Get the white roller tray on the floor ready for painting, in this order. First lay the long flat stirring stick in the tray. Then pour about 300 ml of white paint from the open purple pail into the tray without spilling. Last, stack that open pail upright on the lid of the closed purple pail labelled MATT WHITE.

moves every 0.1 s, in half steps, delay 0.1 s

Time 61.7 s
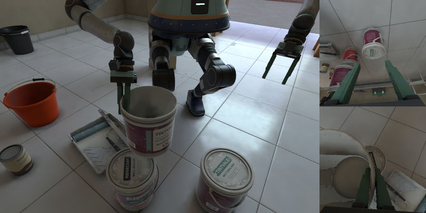C539 R471601366498587452403510523010e419533443 L611589403458577452576500435060e667500480

R606498470499506490500
R607498471499504492500
R607496473500504494500
R607496473498506494500
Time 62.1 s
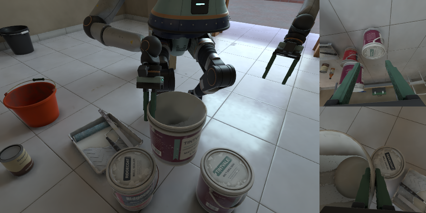C539 R494602359497588452405513528011e436547433 L611589403458577452576500435060e667500480

R605496472498506494500
R607498473500504494500
R602498475500502494500
R595500475500504494500
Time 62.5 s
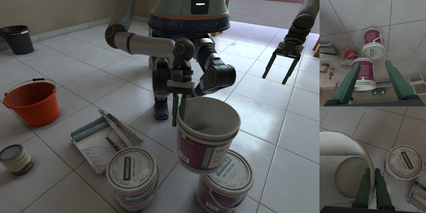C539 R517603353495587452406512533011e458552422 L611589403458577452576500435060e667500480

R587504476
R578508479
R564512484498500494500
R549512487
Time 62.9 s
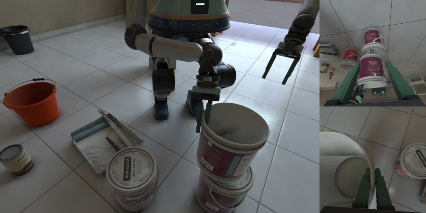C539 R535605348494587452407513535011e477551416 L611589403458577452576500435060e667500480

R533510491
R521504493
R511498496
hold
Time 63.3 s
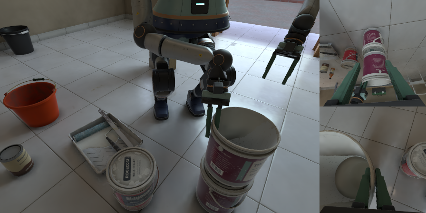C539 R542607346494587452407513535011e486549415 L611589403458577452576500435060e667500480

R501496502499500492500
hold
R500498500499500492500
R502496499
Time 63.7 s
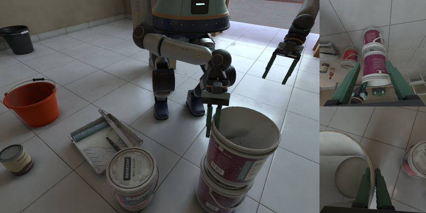C539 R542607346496588452407515535011e485550416 L611589403458577452576500435060e667500480

hold
hold
hold
hold
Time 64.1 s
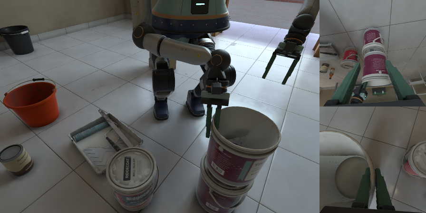C539 R541607346497588452408516535011e485550416 L611589403458577452576500435060e667500480

R504496499500500494500
hold
hold
hold
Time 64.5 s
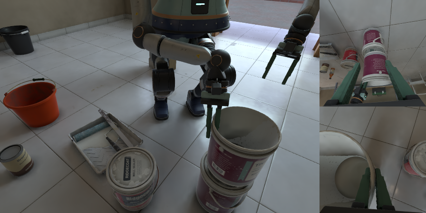C539 R542607346498588452408516535011e485550416 L611589403458577452576500435060e667500480

hold
hold
hold
hold
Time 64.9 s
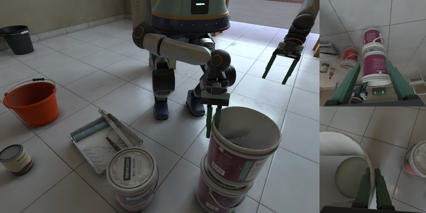C539 R542607346498588452408516535011e485550416 L611589403458577452576500435060e667500480

hold
hold
hold
hold
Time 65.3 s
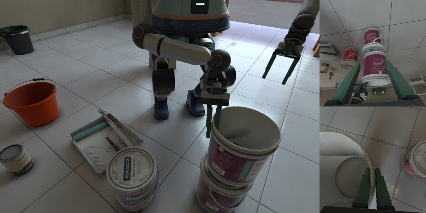C539 R542607346498588452408516535011e485550416 L611589403458577452576500435060e667500480

hold
hold
R503500501499500496500
R503508503499500498500
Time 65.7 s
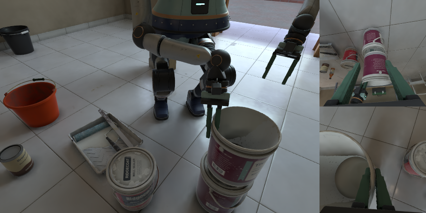C539 R542607346498588452408516535011e485550416 L611589403458577452576500435060e667500480

R502516506500500500500
R501520504503500501500
R501520504
R501518502499498498500
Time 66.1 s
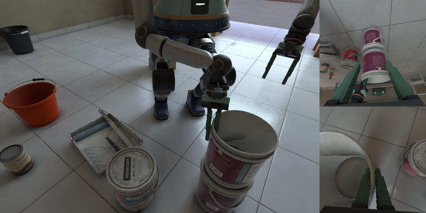C539 R542611347495588453407513535011e487550416 L611589403458577452576500435060e667500480

R501514502
R503508501
R504504501
hold
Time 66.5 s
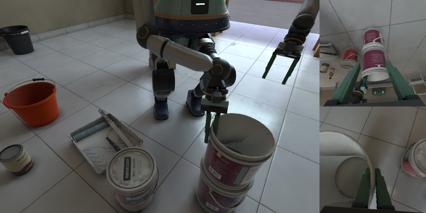C539 R542615347494588453407512534011e488550417 L611588403458577451576500435060e667500480

hold
hold
hold
hold
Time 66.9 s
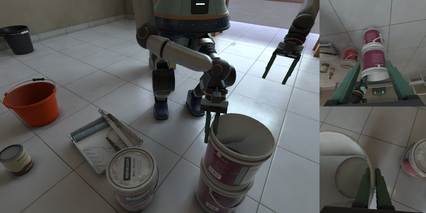C539 R542615347494588453407512534011e488550417 L611589403458577451576500435060e667500480

hold
R500496500
hold
R500496500499500496500
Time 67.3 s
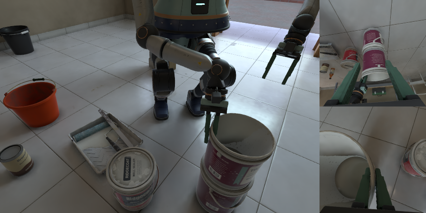C539 R542615347495588453407512534011e488550417 L611589403458577452576500435060e667500480

hold
R502500499500500500539
hold
hold
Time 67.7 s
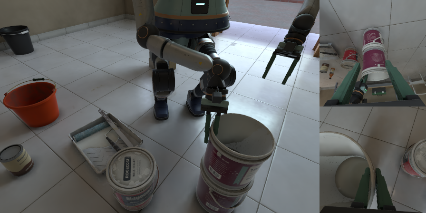C539 R542615347494588453407512534012e488550417 L611588403458577451576500435060e667500480

hold
hold
hold
hold
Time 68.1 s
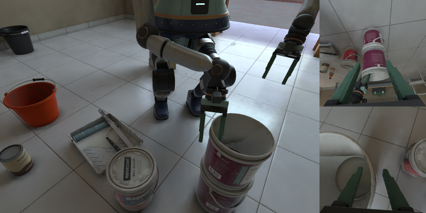C539 R542615347495588453407512534050e488550417 L611589403458577451576500435060e667500480

hold
R501498502
R501490504
R503476508503502501500
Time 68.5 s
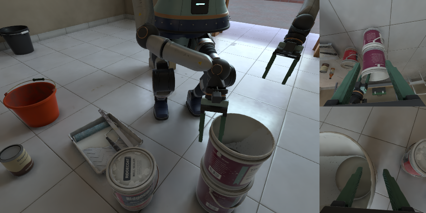C539 R542615347495588453407512534050e488550417 L611589403458577452576500435060e667500480

R503454514
R505432520500498500500
R499420528498496501500
R494420536499494503500
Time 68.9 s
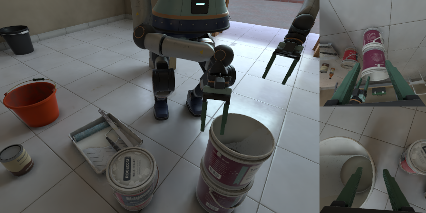C539 R542603351495588453407512534050e485550416 L611589403458577451576500435060e667500480

R486434545497488503500
R477448555492480503500
R466460567491474503500
R461472571489470504500
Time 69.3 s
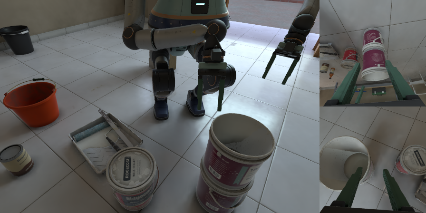C539 R538589361499586449403512522050e476551417 L610589403458577451576500435060e667500480

R464480566491472505500
R470484553493478505500
R479490537494484502500
R487496524496490501500
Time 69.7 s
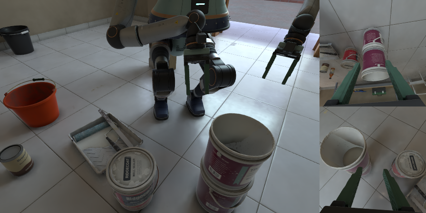C539 R532584373507582444401511504050e460552422 L611589403458577451576500435060e667500480

R495498510
R499500503500498500500
R500500500
hold
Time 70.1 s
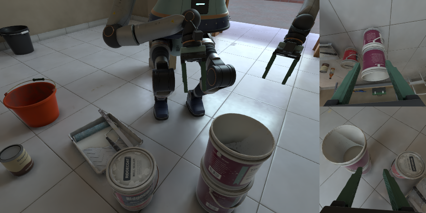C539 R530584377509581442401511499050e456552423 L611589403458577451576500435060e667500480

hold
R500500500
hold
R498502501
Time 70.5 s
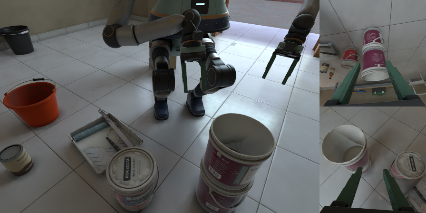C539 R530583377509581443401511499050e456552423 L611589403458577451576500435060e667500480

hold
hold
hold
hold
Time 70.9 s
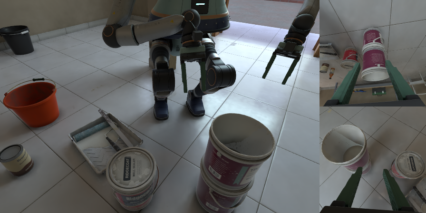C539 R530584377509581443401511499050e456552423 L611589403458577451576500435060e667500480

hold
hold
hold
hold
